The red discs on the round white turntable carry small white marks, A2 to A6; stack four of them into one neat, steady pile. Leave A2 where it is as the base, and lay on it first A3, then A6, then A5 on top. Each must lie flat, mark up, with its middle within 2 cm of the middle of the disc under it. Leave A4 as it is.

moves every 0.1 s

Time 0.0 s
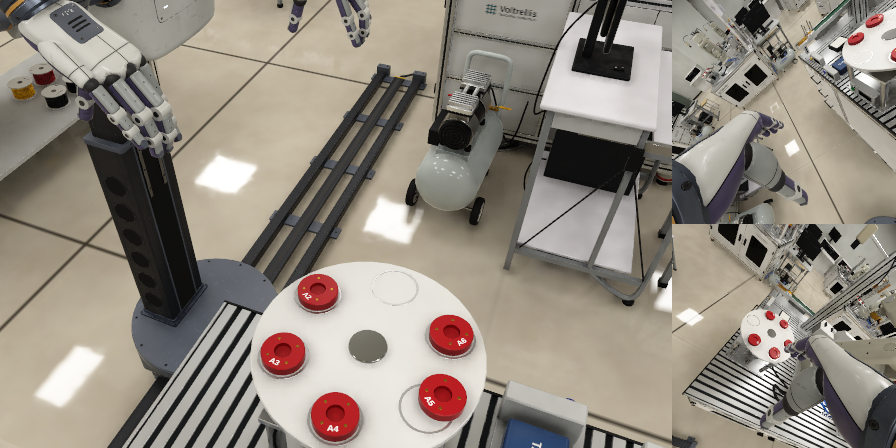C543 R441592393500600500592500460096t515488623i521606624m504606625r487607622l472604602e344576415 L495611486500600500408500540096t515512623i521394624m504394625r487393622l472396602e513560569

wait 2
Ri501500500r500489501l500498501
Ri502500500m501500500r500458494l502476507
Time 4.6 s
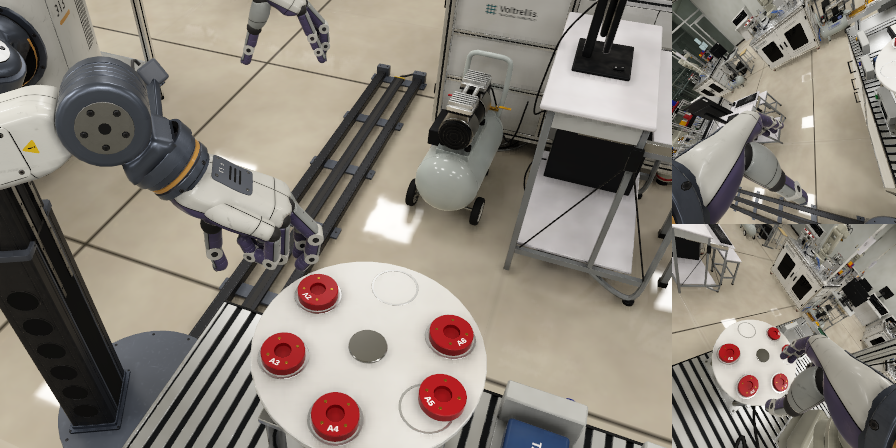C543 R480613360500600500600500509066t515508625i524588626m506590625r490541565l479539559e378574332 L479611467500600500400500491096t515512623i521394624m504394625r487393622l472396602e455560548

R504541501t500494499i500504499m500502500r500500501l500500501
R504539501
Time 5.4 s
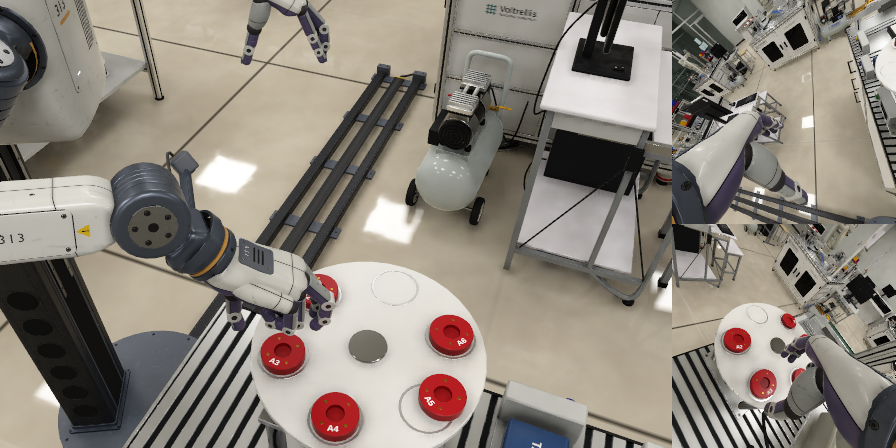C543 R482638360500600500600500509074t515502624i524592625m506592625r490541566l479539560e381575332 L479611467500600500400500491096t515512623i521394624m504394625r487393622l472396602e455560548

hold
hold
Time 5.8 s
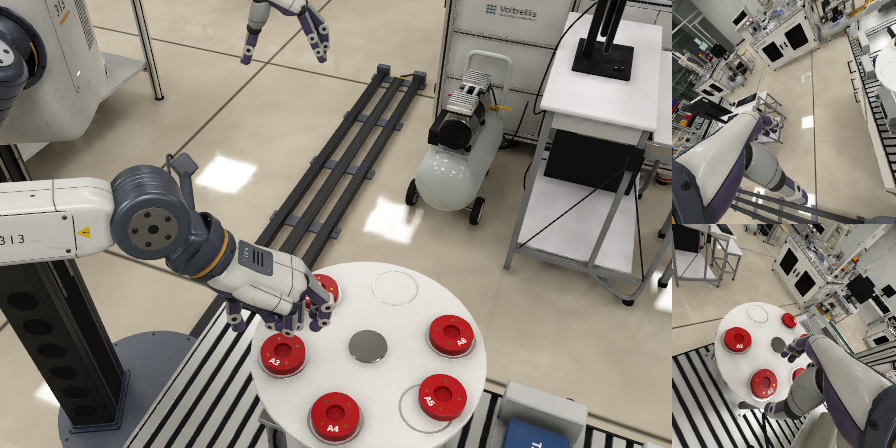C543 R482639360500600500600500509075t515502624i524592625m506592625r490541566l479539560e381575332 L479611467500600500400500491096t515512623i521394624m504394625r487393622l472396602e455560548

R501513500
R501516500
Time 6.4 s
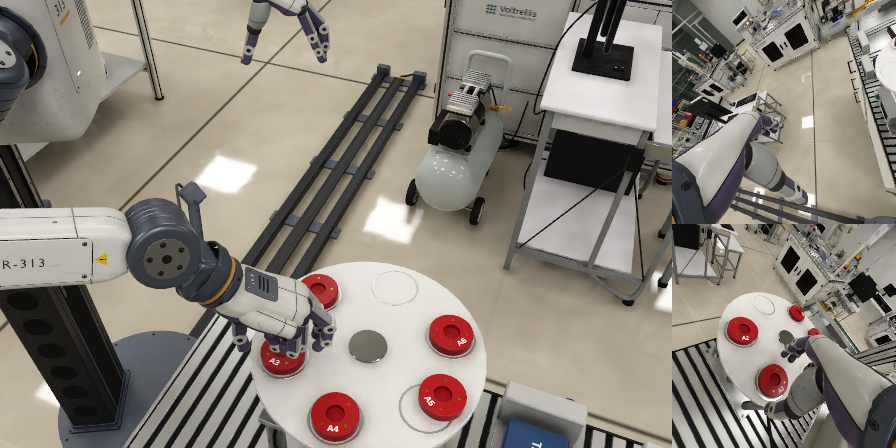C543 R482649360500600500600500509075t515502624i524592625m506592625r490541566l479539560e384576331 L479611467500600500400500491096t515512623i521394624m504394625r487393622l472396602e455560548

R500515500
R500511500
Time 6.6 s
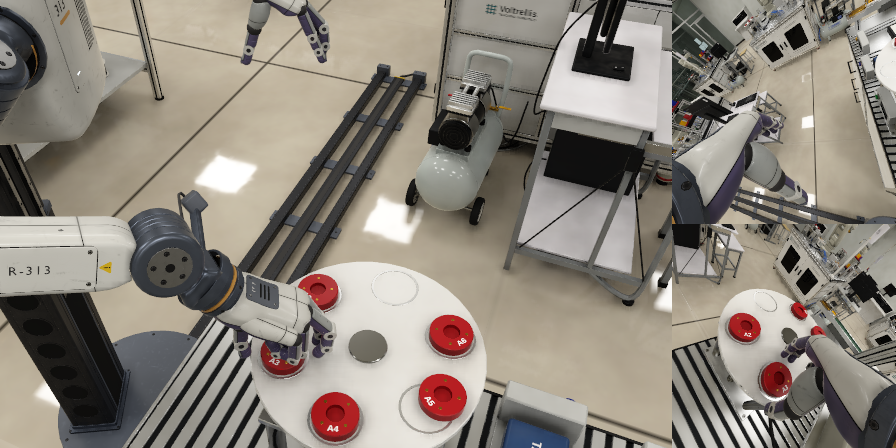C543 R483652360500600500600500509075t515502624i524592625m506592625r490541566l479539560e385577331 L479611467500600500400500491096t515512623i521394624m504394625r487393622l472396602e455560548

R500506500
hold
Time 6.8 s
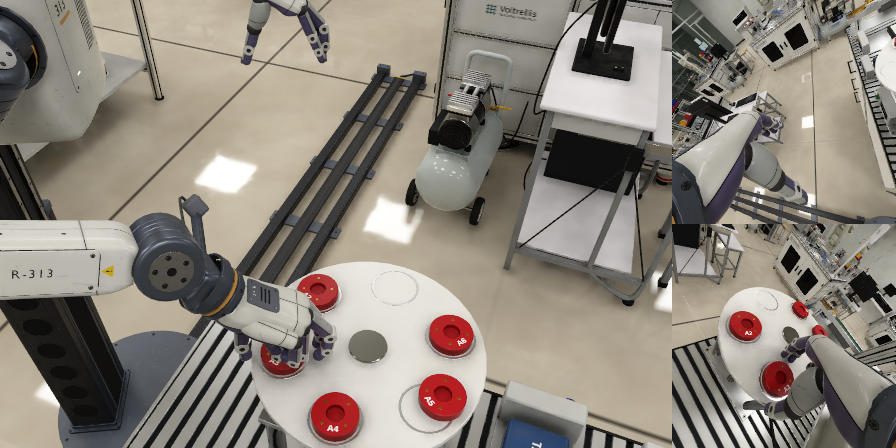C543 R483653360500600500600500509075t515502624i524592625m506592625r490541566l479539560e385577331 L479611467500600500400500491096t515512623i521394624m504394625r487393622l472396602e455560548

hold
R500500500
hold
Rt500506500i500493500m500495500
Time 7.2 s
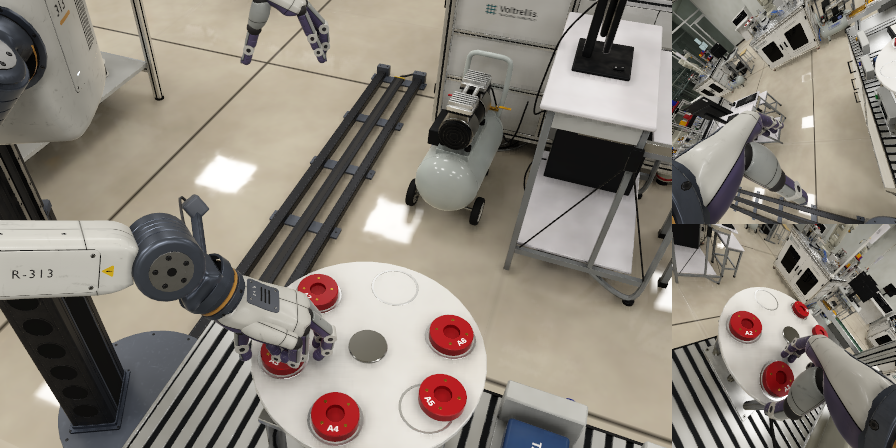C543 R483653360500600500600500509074t515502624i524592625m506592625r490541566l479539560e385577331 L479611467500600500400500491096t515512623i521394624m504394625r487393622l472396602e455560548

hold
Ri500494500m500495500
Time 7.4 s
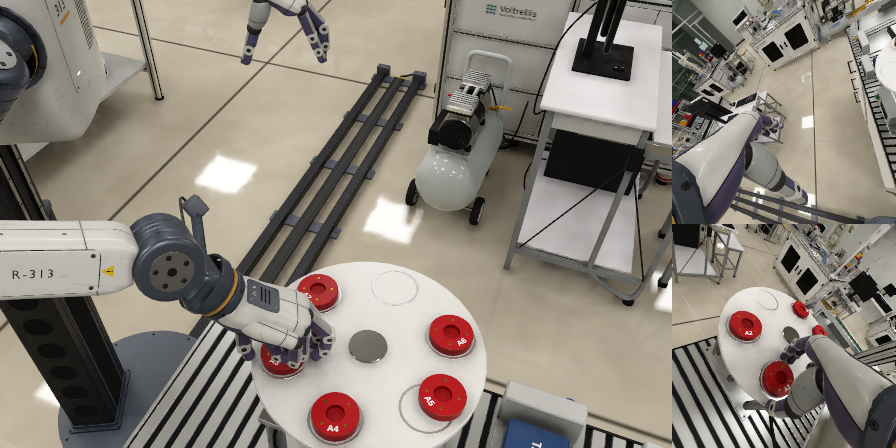C543 R483653360500600500600500509065t515507624i524586625m506587625r490541566l479539560e385577331 L479611467500600500400500491096t515512623i521394624m504394625r487393622l472396602e455560548

Rt500505500i500494500m500495500
Rt500505500i500494500m500495500
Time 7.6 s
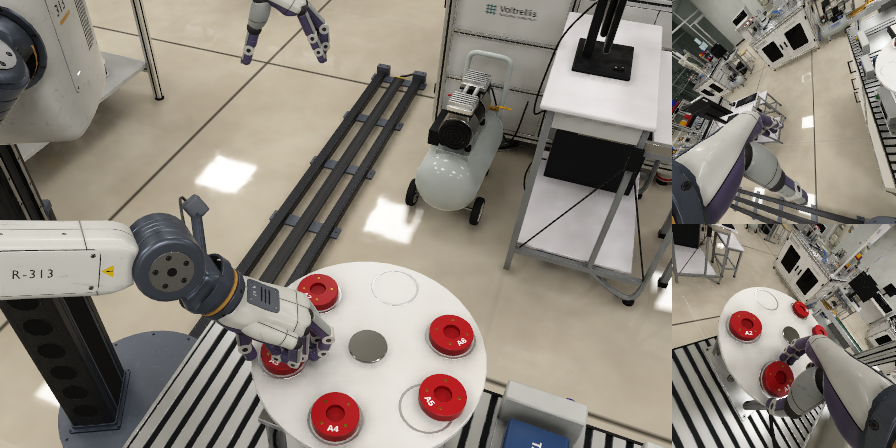C543 R483653360500600500600500509060t515509624i524583625m506585625r490541566l479539560e385577331 L479611467500600500400500491096t515512623i521394624m504394625r487393622l472396602e455560548

Rm500495500
Rt500504500i500495500m500495500
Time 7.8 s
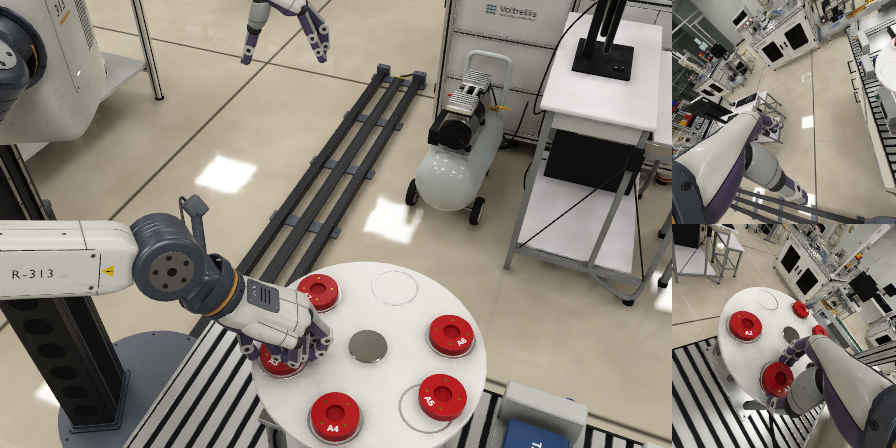C543 R483653360500600500600500509054t515512624i524580625m506582625r490541566l479539560e385577331 L479611467500600500400500491096t515512623i521394624m504394625r487393622l472396602e455560548

Rt500504500i500495500m500495500
Rt500499500i500500501m500495500
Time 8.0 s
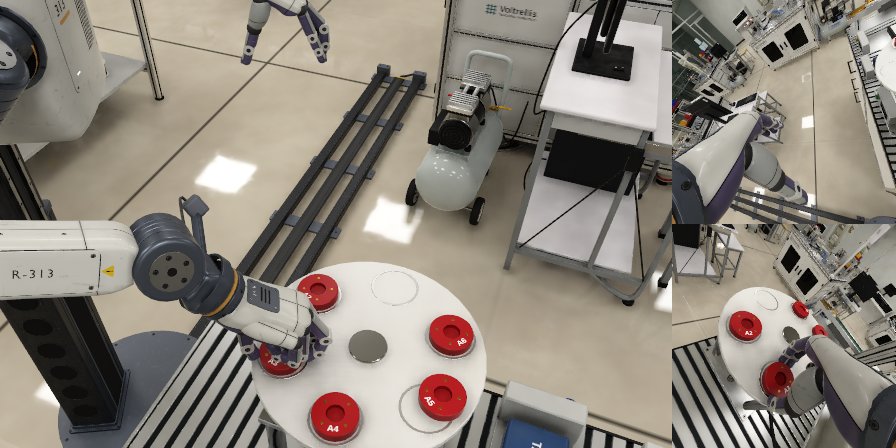C543 R483653360500600500600500509052t515512624i524579625m506579626r490541566l479539560e385577331 L479611467500600500400500491096t515512623i521394624m504394625r487393622l472396602e455560548

Rt500499500i500501500m500495500
Rt500502500i500499500m500499500
Rt500510499i500495499m500498499r500500499l500500499
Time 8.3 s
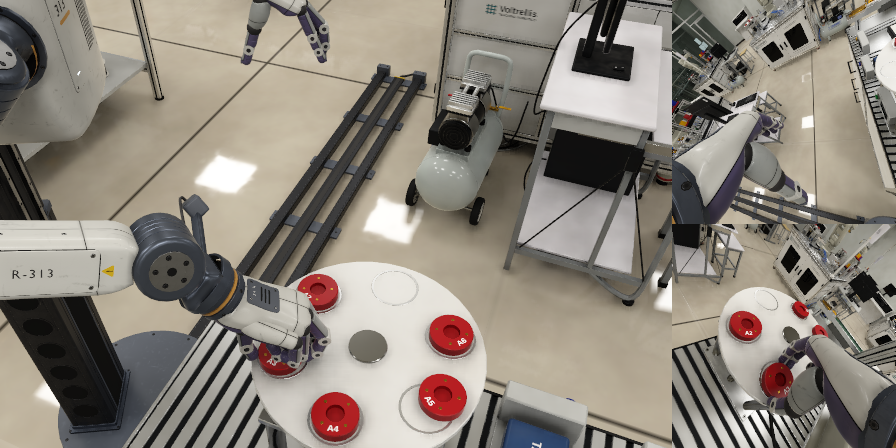C543 R483653360500600500600500509052t515511624i524579625m506578626r490541566l479539560e385577331 L479611467500600500400500491096t515512623i521394624m504394625r487393622l472396602e455560548

Rt501516498i499493499m500496498r500500497l501500497
Rt501516498i499493499m500494498
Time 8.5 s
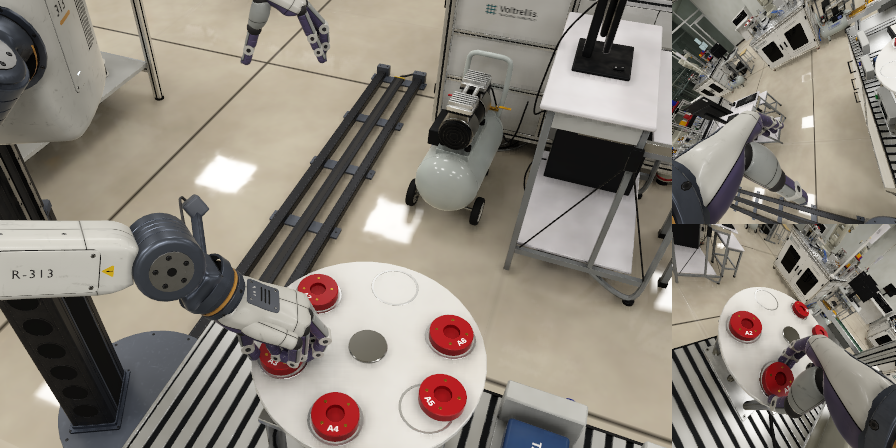C543 R483653360500600500600500509050t515513624i524578625m506578625r490541564l479539558e385577331 L479611467500600500400500491096t515512623i521394624m504394625r487393622l472396602e455560548

Rt501515498i499492499m500492498r500500497
Ri499491499r500500497l501500498
Rl500500498
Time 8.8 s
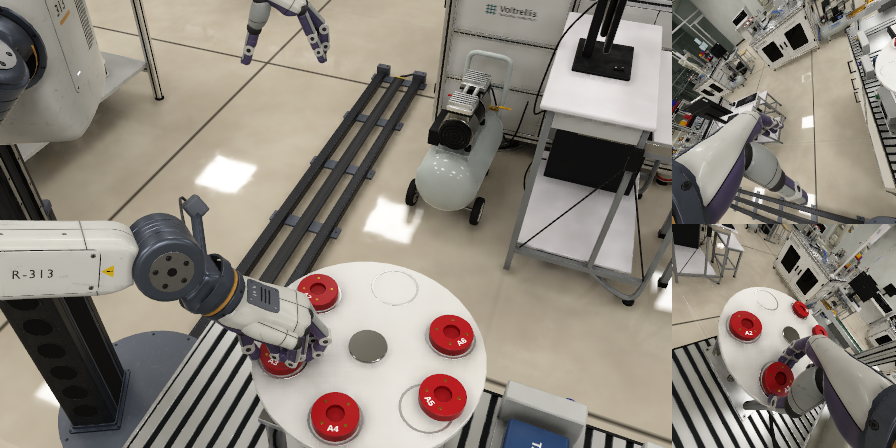C543 R483653360500600500600500509049t515514624i524578625m506578625r490540562l479539556e385577331 L479611467500600500400500491096t515512623i521394624m504394625r487393622l472396602e455560548

Rr500500497l500500498
Rr500500497l500500498
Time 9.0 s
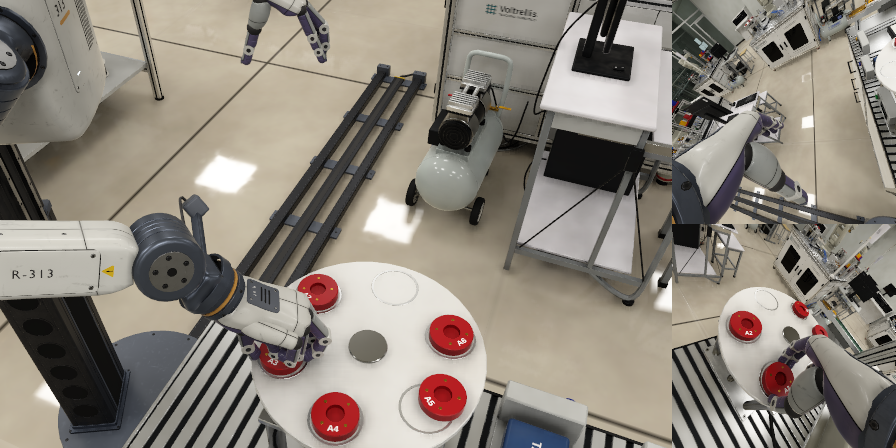C543 R483653360500600500600500509049t515514624i524578625m506578625r490540560l479540555e385577331 L479611467500600500400500491096t515512623i521394624m504394625r487393622l472396602e455560548

hold
R500496500r500501497l500501498
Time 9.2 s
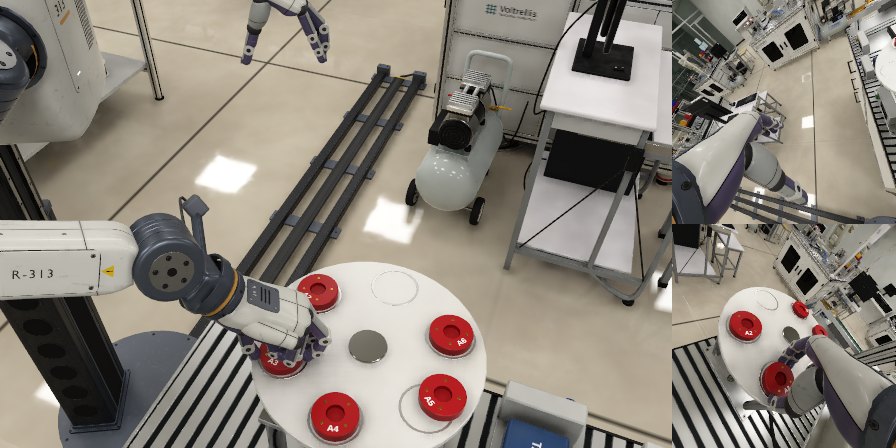C543 R483653360500600500600500509049t515513624i524578625m506577625r490540559l479540554e385577331 L479611467500600500400500491096t515512623i521394624m504394625r487393622l472396602e455560548

R501492500
R501488502
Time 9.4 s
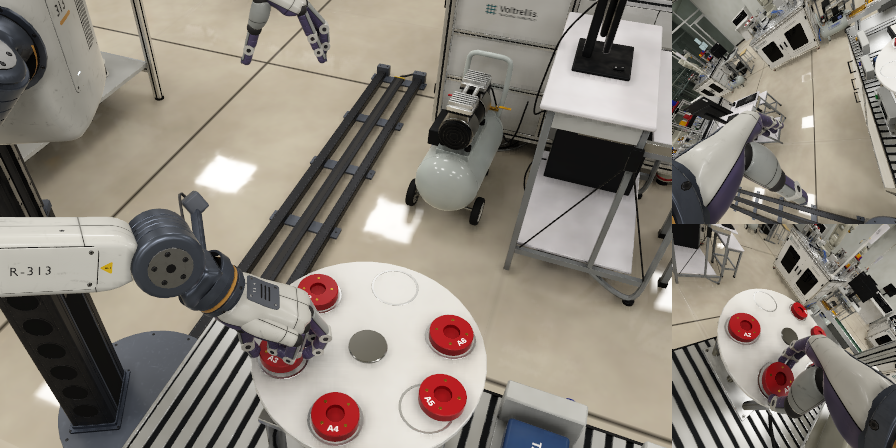C543 R483651360500600500600500509049t515513624i524578625m506577625r490541557l479540552e385577331 L479611467500600500400500491096t515512623i521394624m504394625r487393622l472396602e455560548

R502486504r499501499l500501499
R504484508
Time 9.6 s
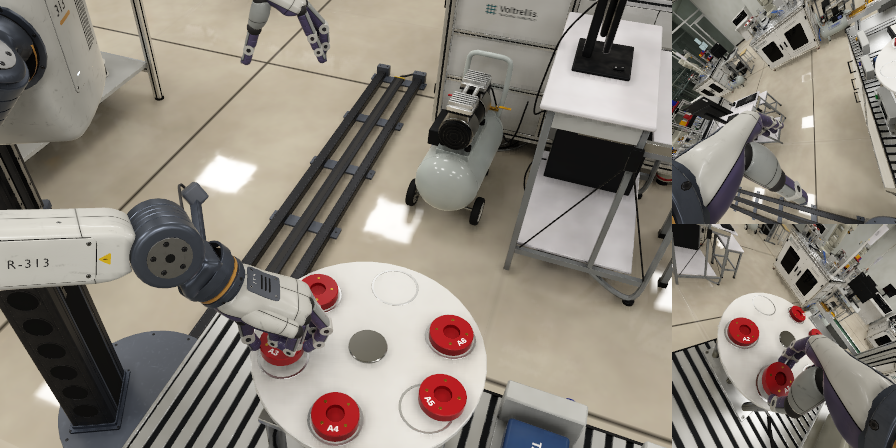C543 R483648361500600500600500509049t515513624i524578625m506577625r490541557l478541552e385577331 L479611467500600500400500491096t515512623i521394624m504394625r487393622l472396602e455560548

R506484512
R508485517r500501499l500501499
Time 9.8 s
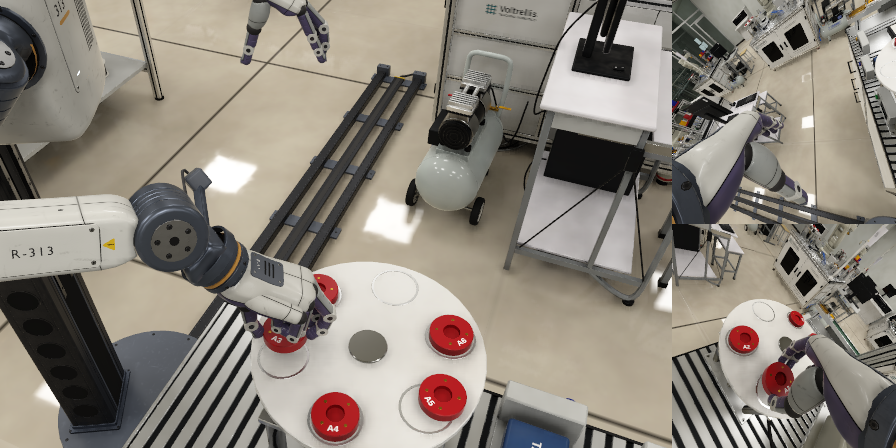C543 R484645364500600500600500509049t515513624i524578625m506577625r490542557l478541552e385577331 L479611467500600500400500491096t515512623i521394624m504394625r487393622l472396602e455560548

R509488519
R509490522
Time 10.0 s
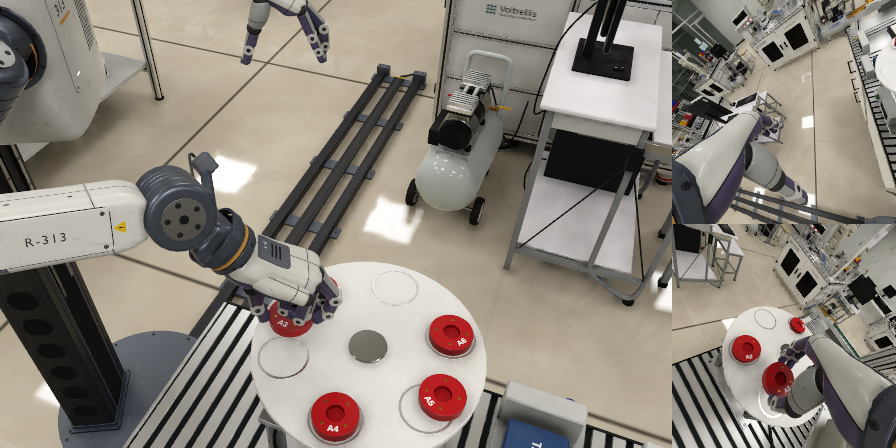C543 R486643368500600500600500509049t515513624i524578625m506577625r490542556l478542551e388579330 L479611467500600500400500491096t515512623i521394624m504394625r487393622l472396602e455560548

R509493523
R509495524
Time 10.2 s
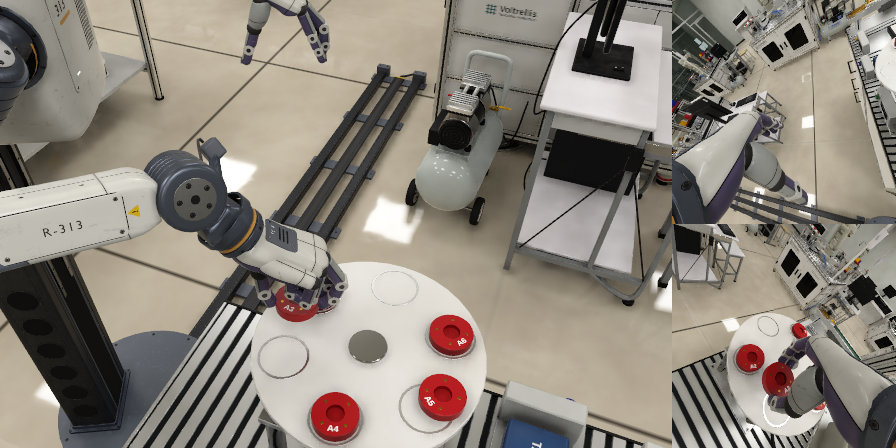C543 R488642373500600500600500509049t515513624i524578625m506577625r490542556l478542551e391582330 L479611467500600500400500491096t515512623i521394624m504394625r487393622l472396602e455560548

R510498523
R510501521
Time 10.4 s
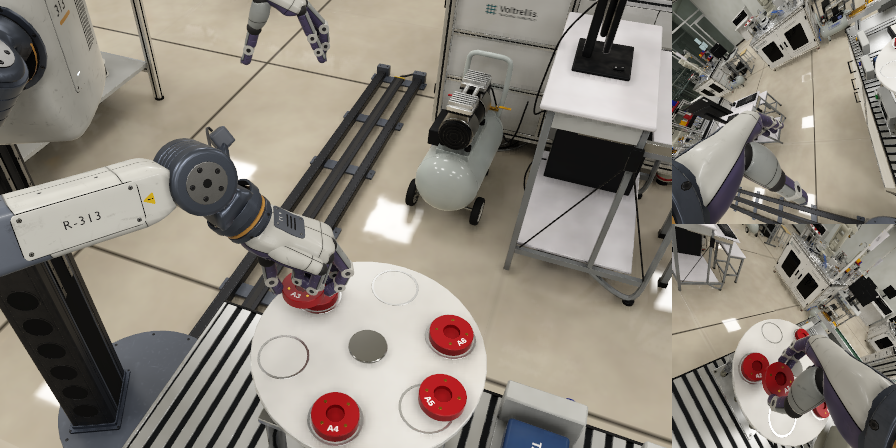C543 R490641378500600500600500509049t515513624i524578625m506577625r490542556l478542551e395585330 L479611467500600500400500491096t515512623i521394624m504394625r487393622l472396602e455560548

R509504519
R508506517
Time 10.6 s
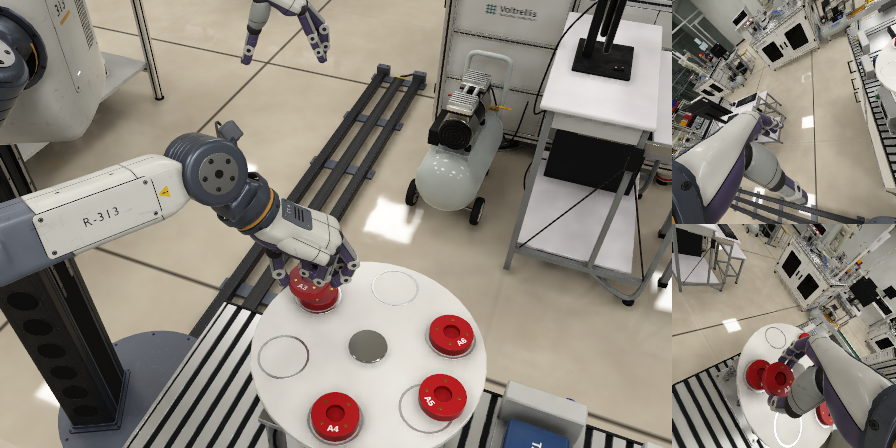C543 R492642381500600500600500509049t515513624i524578625m506577625r490542556l478542551e399588330 L479611467500600500400500491096t515512623i521394624m504394625r487393622l472396602e455560548

R506508514
R504509509
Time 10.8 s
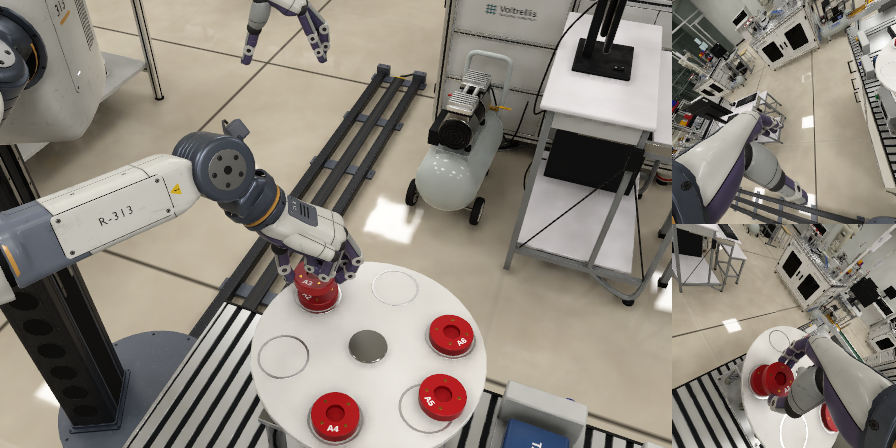C543 R493644384500600500600500509049t515513624i524578625m506577625r490542556l478542551e402591331 L479611467500600500400500491096t515512623i521394624m504394625r487393622l472396602e455560548

R502509505
hold
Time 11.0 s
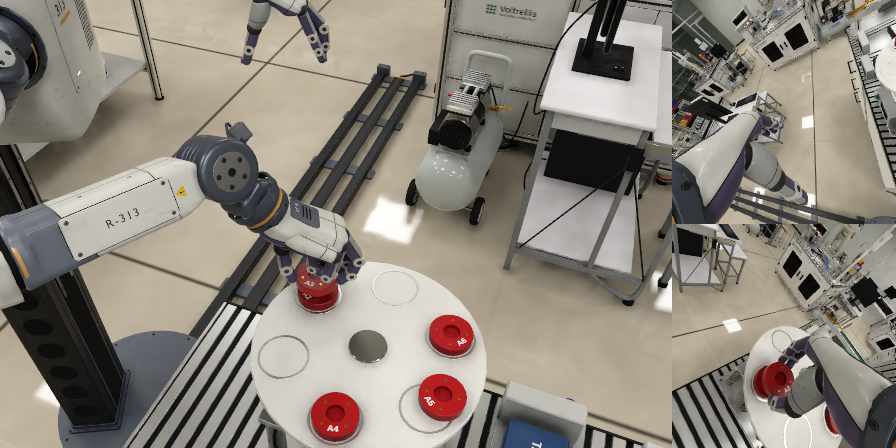C543 R493646385500600500600500509049t515513624i524578625m506577625r490542556l478542551e403592331 L479611467500600500400500491096t515512623i521394624m504394625r487393622l472396602e455560548

R500502500
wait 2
R500502501
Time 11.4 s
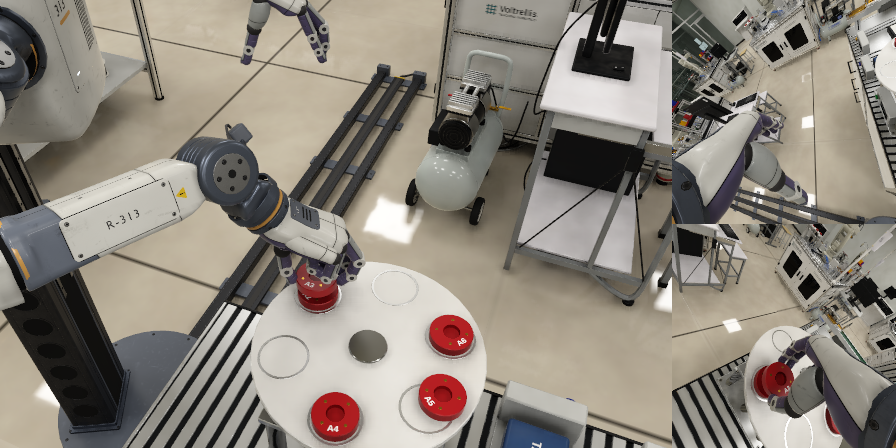C543 R493646385500600500600500509049t515513624i524578625m506577625r490542556l478542551e403592331 L479611467500600500400500491096t515512623i521394624m504394625r487393622l472396602e455560548

R500504501
R500506501
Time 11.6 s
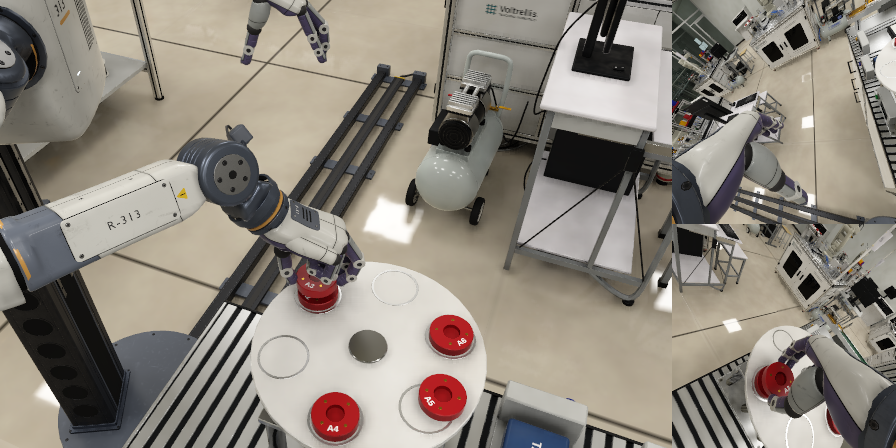C543 R493647385500600500600500509049t515513624i524578625m506577625r490542556l478542551e404593331 L479611467500600500400500491096t515512623i521394624m504394625r487393622l472396602e455560548

R500506501
R500506501
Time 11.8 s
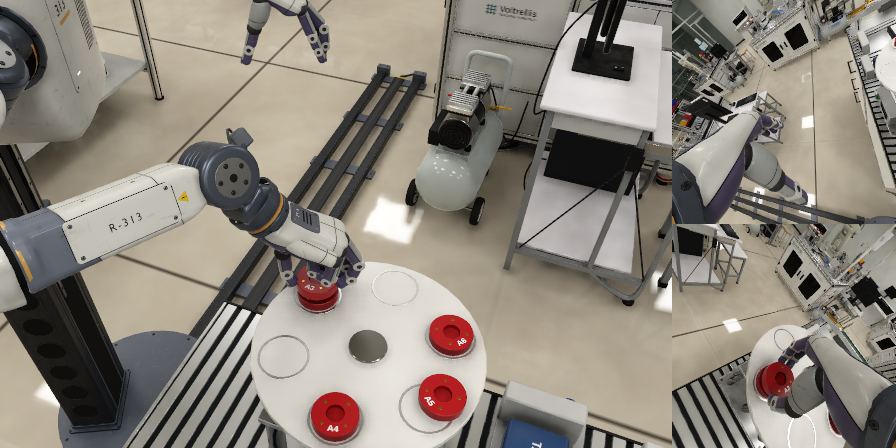C543 R493648385500600500600500509049t515513624i524578625m506577625r490542556l478542551e404593331 L479611467500600500400500491096t515512623i521394624m504394625r487393622l472396602e455560548

R500506501
R500505501
